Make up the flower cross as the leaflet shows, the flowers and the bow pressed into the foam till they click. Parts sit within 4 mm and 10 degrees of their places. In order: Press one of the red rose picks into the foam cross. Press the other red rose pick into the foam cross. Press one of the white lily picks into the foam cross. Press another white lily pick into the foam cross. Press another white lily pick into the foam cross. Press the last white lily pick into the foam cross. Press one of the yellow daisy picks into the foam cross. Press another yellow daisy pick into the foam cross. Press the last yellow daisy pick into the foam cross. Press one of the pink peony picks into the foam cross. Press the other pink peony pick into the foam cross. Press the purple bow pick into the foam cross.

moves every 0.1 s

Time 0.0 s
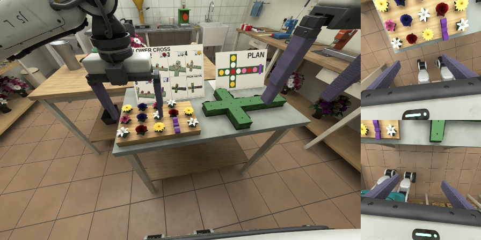C546 R565541302503600501600497505128e615484248 L467566314500600502600500506128e403519285 E496546

hold
B502500496
B507500484
B515500468
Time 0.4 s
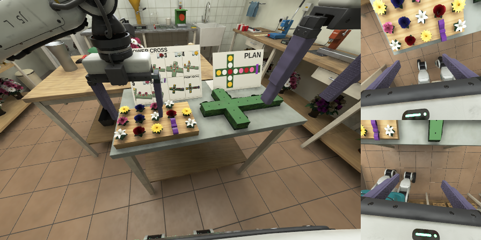C546 R565541302503600502600497505128e615484249 L467566315500600502600500506128e402519283 E496546

R501501501 B522499453
L502501502 B527498443
R502500500 B530498435
B532498431
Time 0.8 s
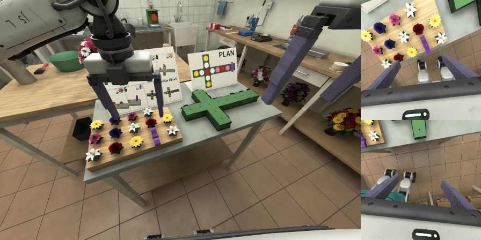C546 R565541302503600501600497505128e614484249 L467566315500600502600500506128e401519280 E496546

B531498432
B529498436
B526499444
B521499456
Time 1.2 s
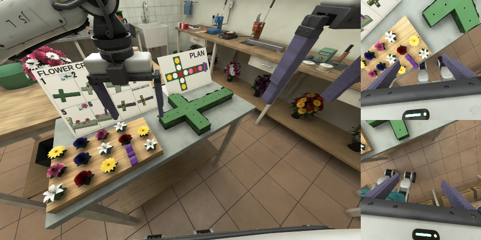C546 R565541302502600501600497505128e615484248 L467566315500600501600500506128e402519282 E496546

R499500500 B514500470
L499499499 B506500485
R498499499 L498499498 B501500500
B499500512
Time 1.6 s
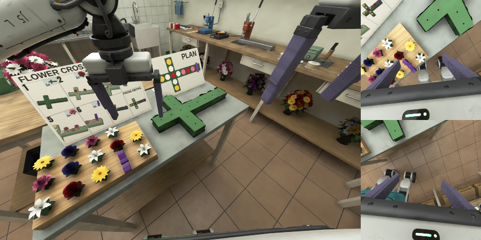C546 R565541302503600501600497505128e615484247 L467566314500600502600500506128e403519285 E496546

R499500500 B499500522
B500500532
B501500541
R499500501 L499500500 B501500550
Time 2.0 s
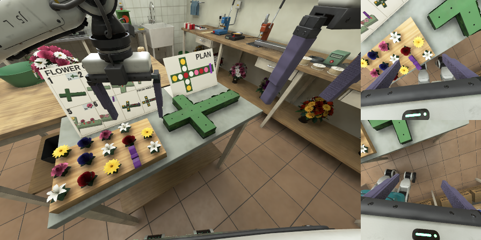C546 R564541302503600501600497505128e616484245 L467566314500600502600500506128e404519286 E496546

B500500558
B500500564
B500500569
B500500574
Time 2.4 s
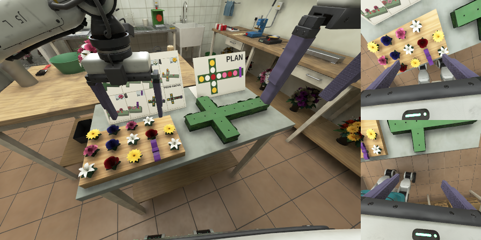C546 R564541302503600501600497505128e616484244 L467566314500600502600500506128e404519287 E496546

B500500577
B500500579
B500500579
B500500578
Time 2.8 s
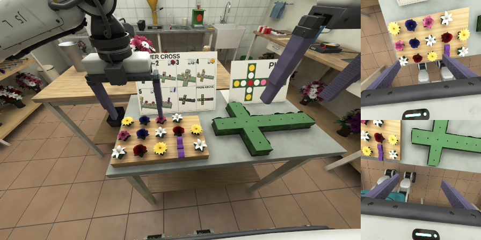C546 R564541302503600501600497505128e616484244 L467566314500600502600500506128e405519287 E496546

B500500575
B500500571
B500500566
B500500559
